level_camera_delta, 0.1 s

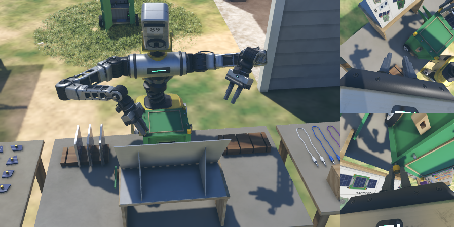R -119 1063 1268, 51 83 -23, 42 0 91, 17. L 262 926 1322, -38 86 -33, -65 0 76, 30. Base. Camera 1334, 0 61 80, 100 0 0

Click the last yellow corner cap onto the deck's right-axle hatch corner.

R501506500500500500490 L500500500 B500500500
